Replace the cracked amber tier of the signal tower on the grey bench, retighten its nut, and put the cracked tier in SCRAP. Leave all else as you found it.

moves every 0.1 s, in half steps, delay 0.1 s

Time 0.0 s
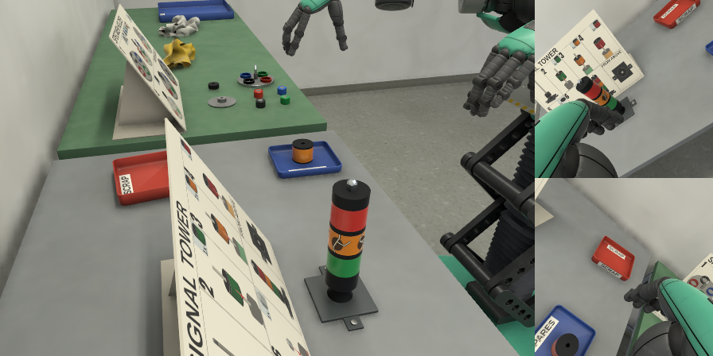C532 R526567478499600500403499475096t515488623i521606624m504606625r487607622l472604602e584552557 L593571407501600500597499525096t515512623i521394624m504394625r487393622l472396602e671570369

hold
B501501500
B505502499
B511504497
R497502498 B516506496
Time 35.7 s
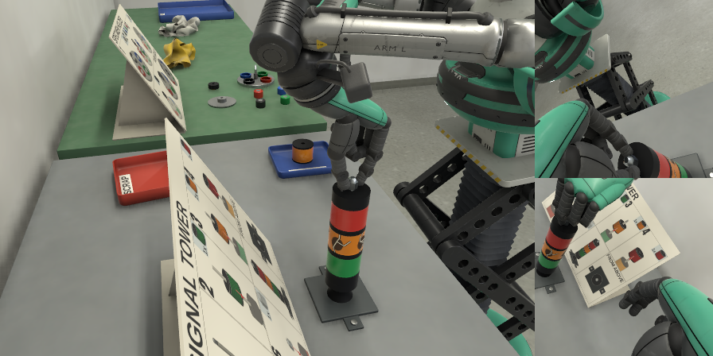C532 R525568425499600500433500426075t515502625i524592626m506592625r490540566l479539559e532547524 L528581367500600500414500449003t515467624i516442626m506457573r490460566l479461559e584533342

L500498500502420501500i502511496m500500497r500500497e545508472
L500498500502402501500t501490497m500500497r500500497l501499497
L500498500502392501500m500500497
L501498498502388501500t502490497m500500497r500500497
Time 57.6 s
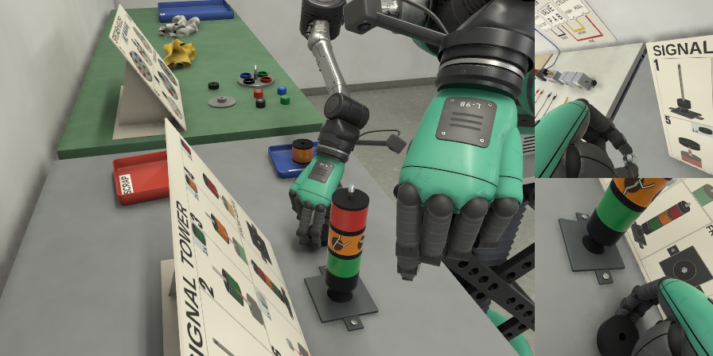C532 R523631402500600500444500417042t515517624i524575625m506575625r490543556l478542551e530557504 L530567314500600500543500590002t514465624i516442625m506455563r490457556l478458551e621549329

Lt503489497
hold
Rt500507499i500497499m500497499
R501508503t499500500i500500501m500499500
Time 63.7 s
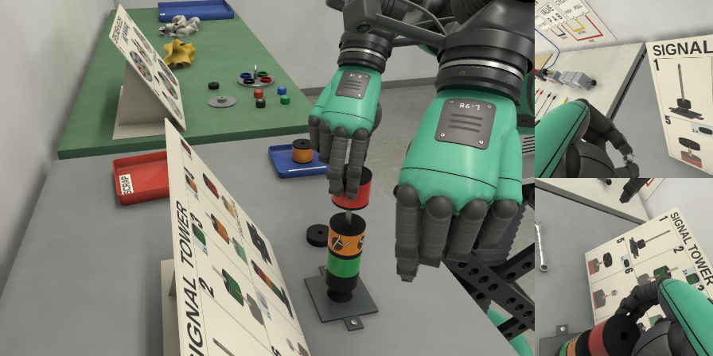C532 R527575368500600500458500409043t515517625i524575625m506575625r490541560l479540555e543536475 L530568314500600500543500590002t515465624i516442625m506455563r490457556l478458551e621549329

R492450571500510500500
R490482594500512500500e472470591
R489508602501514498500r500501498l500501498e473484600
R489524598501512498500e478494593
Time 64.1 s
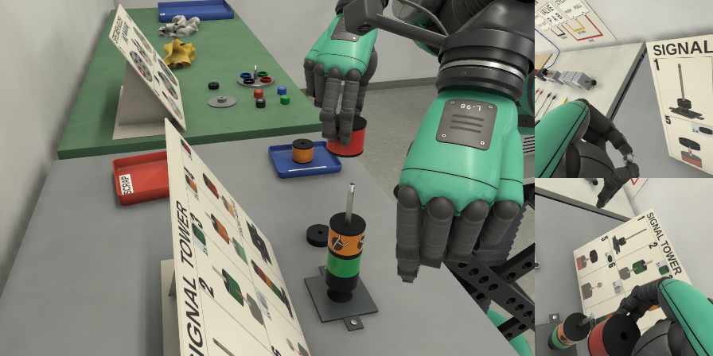C532 R526566381499600499453499412043t515517625i524575626m506575625r490541558l478541553e539530487 L530568314500600500543500590002t515465624i516442625m506455563r490457556l478458551e621549329

R492552582503510499500e480514583
R494574563503508499500e484522559
R497596540503506499500
R499600522
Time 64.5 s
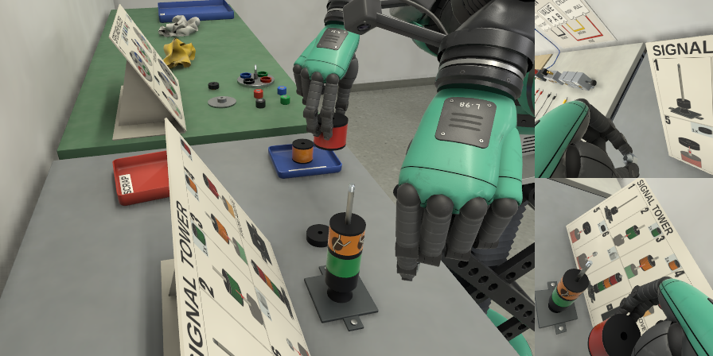C532 R523576399500600500446500416043t515517625i524575626m506575625r490542556l478542551e535532505 L530568314500600500543500590002t515465624i516442625m506455563r490457556l478458551e621549329

R500602509
R501604503
R502604501
R502600501
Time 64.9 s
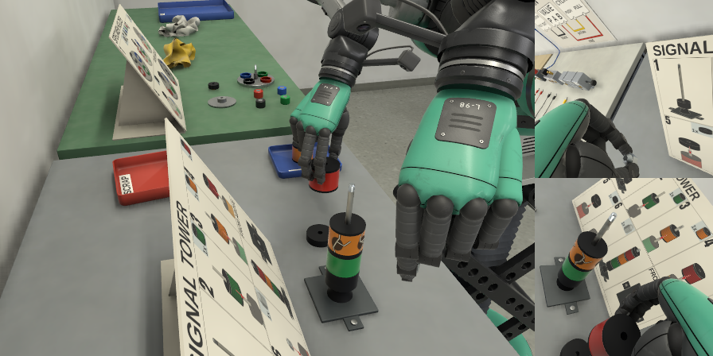C532 R523602402500600500445500417043t515517625i524575626m506575625r490542556l478542551e531543507 L530568314500600500543500590002t515465624i516442625m506455563r490457556l478458551e621549329

R502588501
R502572501
R502550501
R502530501
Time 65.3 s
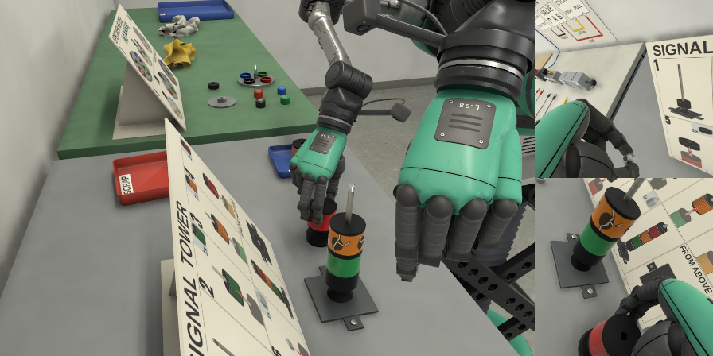C532 R523620402500600500445500417043t515517625i524575626m506575625r490542556l478542551e530551505 L530568314500600500543500590002t515465624i516442625m506455563r490457556l478458551e621549329

R500512500 Lt499489497
hold
hold
hold
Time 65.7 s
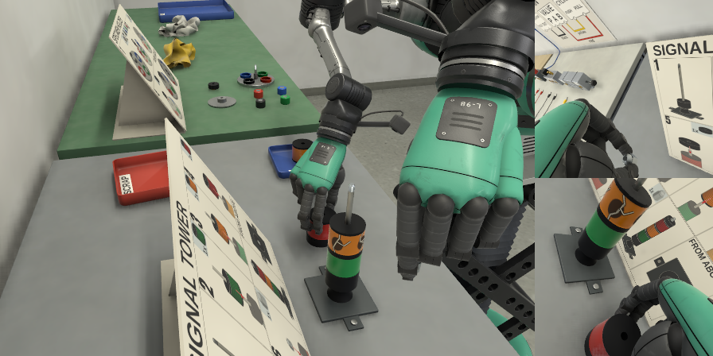C532 R523622402500600500445500417043t515517625i524575626m506575625r490542556l478542551e530552505 L530567314500600500543500590002t514465624i516442625m506455563r490457556l478458551e621549329

Rt501512498i499494499m500495499r500501500 Lt502489497
Rt500504500i500498500m500498500
R500500500t500499500i500501500m500501500r500499500
R499496502t500499500i500502500r500499500
